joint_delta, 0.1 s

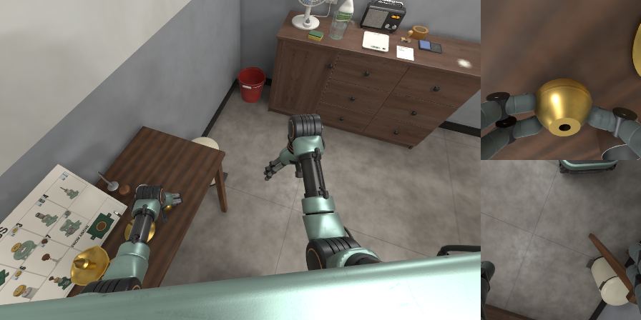R joints 13 -5 94 -5 -107 -90, 482 -208 1017, 0 0 -100, 0 100 0, 126, tips 0 -75 146, 12 74 147, -12 74 147. L joints 7 1 64 -4 -54 -76, 494 261 821, 29 7 -96, -21 98 1, 39, tips 0 31 131, 12 -27 130, -12 -23 131. Torso joints 945. Base. Camera 123 -6 1693, 53 -5 -84, -10 -100 0

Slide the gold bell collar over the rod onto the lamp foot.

R500500499500501500500 L495499519499486499485t500483491i500512496m500517492 B500500500
